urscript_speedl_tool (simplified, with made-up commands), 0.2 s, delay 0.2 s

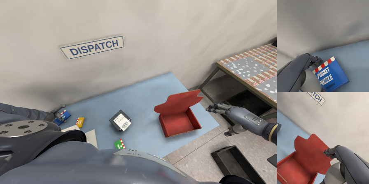R 357 414 131, -7 98 20, -40 -21 89, 96, tips 15 -12 123, 21 106 124, 4 107 125, -12 107 122, -28 104 102. L -639 748 267, 0 100 0, 82 0 -58, 96, tips 15 10 123, 21 -105 124, 4 -105 125, -12 -106 122, -28 -102 103. Base. Camera 1565, 0 82 57, 100 0 0

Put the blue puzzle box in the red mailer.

right: speedl(in_tool([0.000, 0.000, 0.000, 0.00, 0.00, 0.00]), a=5)
right: rq_move(0)
right: set_thumb([0.000, 0.000, 0.000])
right: set_index([0.000, 0.000, 0.000])
right: set_middle([0.000, 0.000, 0.000])
right: set_ring([0.000, 0.000, 0.000])
right: set_little([0.000, 0.000, 0.000])
left: speedl(in_tool([0.000, 0.000, 0.000, 0.00, 0.00, 0.00]), a=5)
left: rq_move(46)
left: set_thumb([0.001, -0.027, 0.001])
left: set_index([0.000, 0.019, -0.002])
left: set_middle([0.000, 0.023, 0.000])
left: set_ring([0.000, 0.024, 0.000])
left: set_little([-0.002, 0.032, 0.013])
set_base([0.000, 0.000, 0.00])
